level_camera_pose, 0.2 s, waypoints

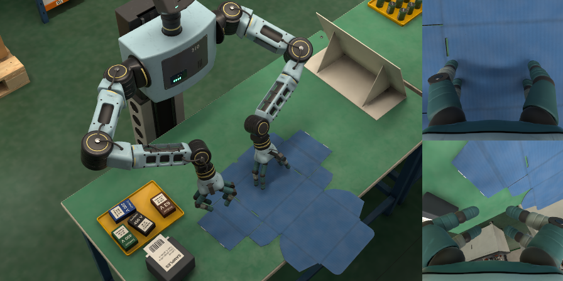R 6 1548 909, 28 90 -32, 95 -21 23, 37, tips 19 -27 111, 19 27 111, -19 27 111, -19 -27 111. L 203 1678 1119, 29 90 -31, -74 0 -68, 112, tips 19 67 131, 19 -66 131, -19 -67 131, -19 66 131. Base. Camera 2500, -1 80 61, 100 1 0
R502887477528590468595479523037t500500500i500500500m500500500r500500500 L551919530529590469426500432112t500500500i500500500m500500500r500500500 B500500500

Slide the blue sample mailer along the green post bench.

R502887477528591469595479524037 L548920535528591469426500433112m500505502r500497501
